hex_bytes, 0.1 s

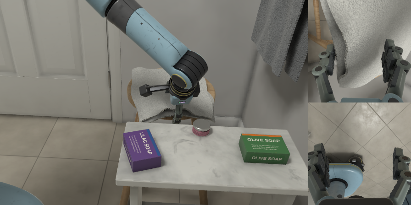R -260 323 -218, 0 100 1, -73 0 -68, 104. L 76 494 722, -5 82 57, -10 -57 81, 80. Camera 955, 2 56 83, 100 -4 0

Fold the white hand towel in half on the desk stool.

8008008008008008000008048537A48008008003A8
